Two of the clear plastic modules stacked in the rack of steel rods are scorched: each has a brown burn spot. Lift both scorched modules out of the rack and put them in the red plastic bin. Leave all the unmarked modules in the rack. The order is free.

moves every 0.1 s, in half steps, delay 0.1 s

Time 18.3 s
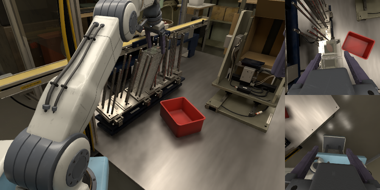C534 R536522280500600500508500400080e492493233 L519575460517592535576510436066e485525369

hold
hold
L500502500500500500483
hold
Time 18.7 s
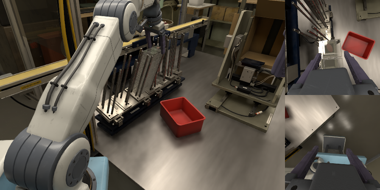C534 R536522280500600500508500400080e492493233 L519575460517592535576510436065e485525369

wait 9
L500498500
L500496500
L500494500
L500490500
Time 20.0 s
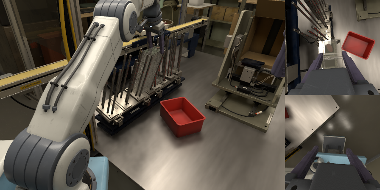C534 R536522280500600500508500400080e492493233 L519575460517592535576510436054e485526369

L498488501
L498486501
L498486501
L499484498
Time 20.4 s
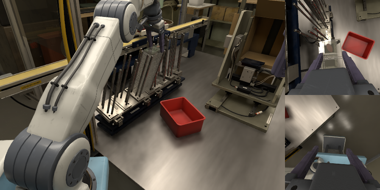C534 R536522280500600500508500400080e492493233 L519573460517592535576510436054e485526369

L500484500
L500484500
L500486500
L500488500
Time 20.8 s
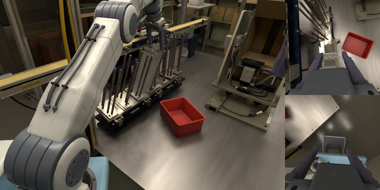C534 R536522280500600500508500400080e492493233 L519571460517592535576510436054e485527370

hold
hold
hold
hold
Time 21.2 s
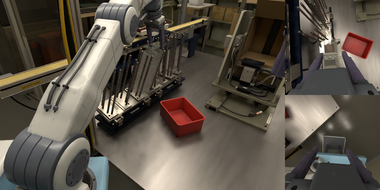C534 R536522280500600500508500400080e492493233 L519570460517592535576510436054e485528370

L507498495
L515496489
L523496482500498500500
L526496479
L531496476500496500500
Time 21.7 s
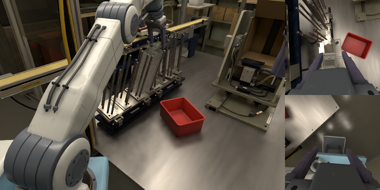C534 R536522280500600500508500400080e492493233 L521570459517592535576510436054e486526368

L537496474500496500500
L541500473500494500500
L544502471500494500500
L546510470499492498500
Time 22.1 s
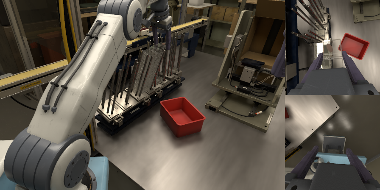C534 R536522280500600500508500400080e492493233 L526569455516592535578510438054e489522365

L550516469499488498500
L550522469499486498500
L551532471499484498500
L553542472499484498500
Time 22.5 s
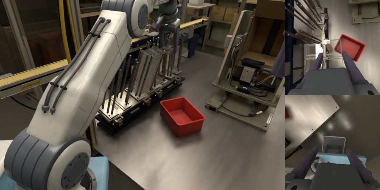C534 R536522280500600500508500400080e492493233 L534572450514592536582510443054e492520362

L551550473499482498500
L552558474499482498500
L552564479499482498500
L551570481499484498500
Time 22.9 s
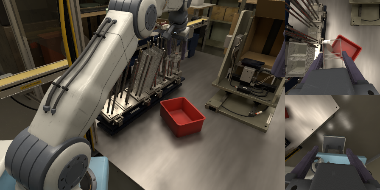C534 R536522280500600500508500400080e492493233 L542579446512592537587509451054e497521360

L547576483499484498500
L544578486499486498500
L539582489499486498500
L534586493499486498500
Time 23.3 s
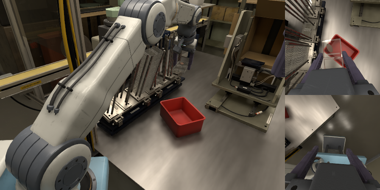C534 R536522280500600500508500400080e492493233 L549591444509592537591508458054e502526360

L530588494499486498500
L524590496499486498500
L523592497499486498500
L519592499499486498500
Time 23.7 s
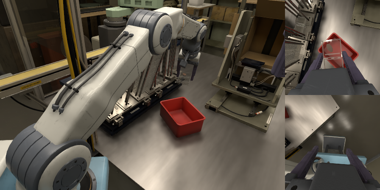C534 R536522280500600500508500400080e492493233 L554605443507593537593507465054e506532362

L516592498499486498500
L510590498501486497500
L505588496499488498500
L505588496499490498500
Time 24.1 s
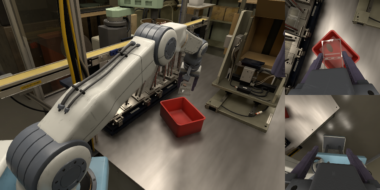C534 R536522280500600500508500400080e492493233 L556619443505593537596506472054e509540363

L505586496500492500500
L504584498500494500500
L502582499
L498578501
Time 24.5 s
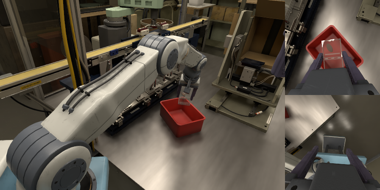C534 R536522280500600500508500400080e492493233 L557632442504593537597505477054e512547365

L498574501
L499570503
L501568502
L503566501
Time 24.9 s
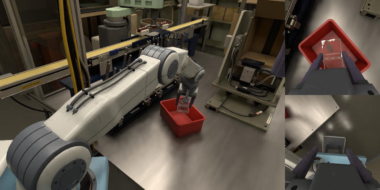C534 R536522280500600500508500400080e492493233 L556643443504593537597505477054e513555366

L503560501
L503556501
L503550501
L503548501
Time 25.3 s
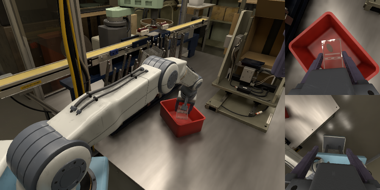C534 R536522280500600500508500400080e492493233 L557653443504593537597505477054e513563367

L502542499
L500538500
L500532500
L498522501
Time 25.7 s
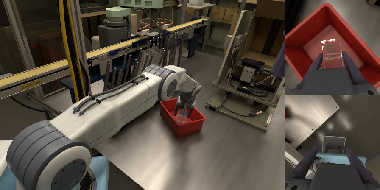C534 R536522280500600500508500400080e492493233 L557659443504593537597505477054e514569367

hold
hold
L500502500
hold
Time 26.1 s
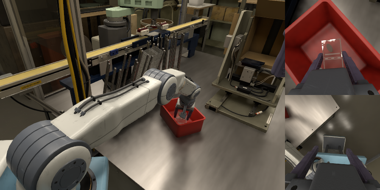C534 R536522280500600500508500400080e492493233 L557662443504593537597505477054e513570367

hold
hold
hold
L500502500
L500506500
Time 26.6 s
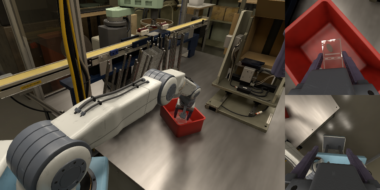C534 R536522280500600500508500400080e492493233 L557662443504593537597505477054e514570367

L498510501
L498512501
L500512500
L500510500
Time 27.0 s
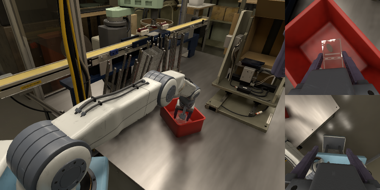C534 R536522280500600500508500400080e492493233 L557663443504593537597505477054e513572367

L502510499
L502508499
L499506498
L499506498
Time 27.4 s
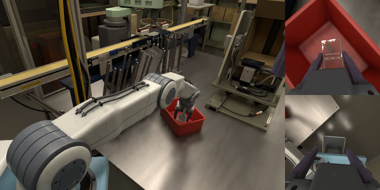C534 R536522280500600500508500400080e492493233 L557665443504593537597505477054e513574367

hold
L500504500
L500504500
L500504500
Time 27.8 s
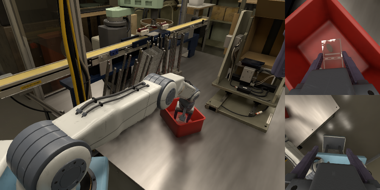C534 R536522280500600500508500400080e492493233 L557666443504593537597505477054e513574367

L498506501
hold
L499506503
L501506502
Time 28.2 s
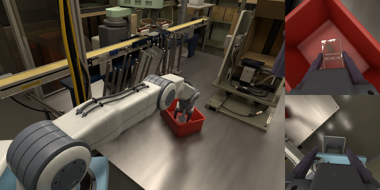C534 R536522280500600500508500400080e492493233 L557666443504593537597505477054e513575367

hold
L500504500
L500502500
L500504500
L500506500
L500500500
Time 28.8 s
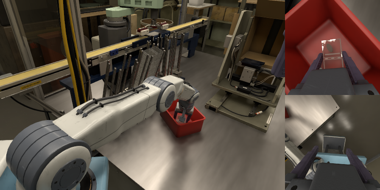C534 R536522280500600500508500400080e492493233 L557667443504593537597505477054e513576367

hold
hold
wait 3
L500500500500500500516
hold
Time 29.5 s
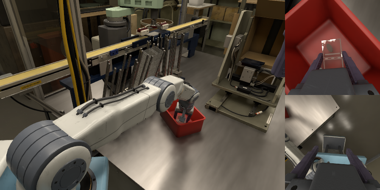C534 R536522280500600500508500400080e492493233 L557667443504593537597505477066e513576367

hold
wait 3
L500490500
L500480500
L500466500
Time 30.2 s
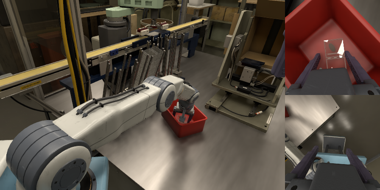C534 R536522280500600500508500400080e492493233 L557667443504593537597505477070e513575367

L500456500
L497446499
L495440498500500500510
L494432496
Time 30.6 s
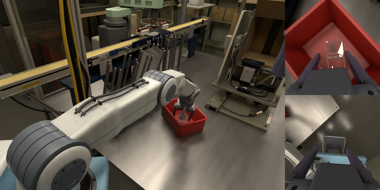C534 R536522280500600500508500400080e492493234 L557660443504593537597505477075e513567368

L493426494
L495420487
L492418481
L491418473
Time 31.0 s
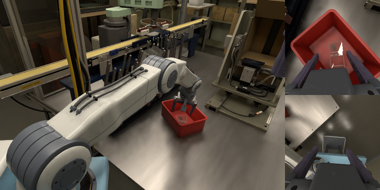C534 R536522280500600500508500400080e492493234 L556649442504593538597505477080e513555366

L489418468
L489420461
L487422458
L485426459
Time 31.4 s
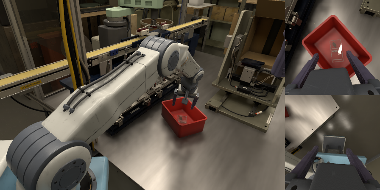C534 R536522280500600500508500400080e492493234 L555636437504593538597505477080e511540363

L483430459
L482436460
L484442461
L486450465
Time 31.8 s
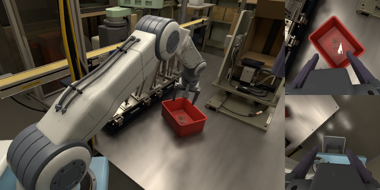C534 R536522280500600500508500400080e492493234 L552626431504592538597505477080e508529358

L487456469
L489464472
L491470478
L494480485
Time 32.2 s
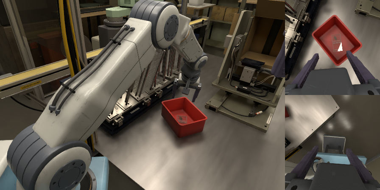C534 R536522280500600500508500400080e492493234 L550619426504593538597505477080e506522354

L497488493
hold
L499498498
hold
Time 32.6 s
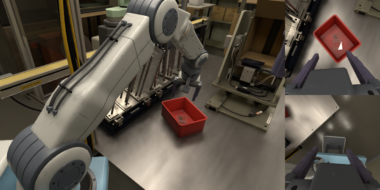C534 R536522280500600500508500400080e492493234 L550617425504593538597505477080e506521353

hold
hold
hold
hold
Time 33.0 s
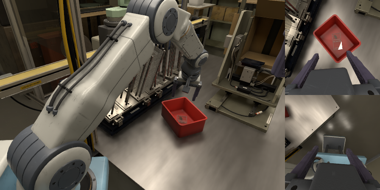C534 R536522280500600500508500400080e492493233 L550617425504593537597505477080e506521353

hold
hold
hold
hold
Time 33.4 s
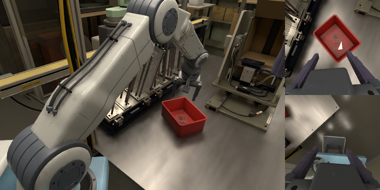C534 R536522280500600500508500400080e492493233 L550617425504593537597505477080e506521353

done
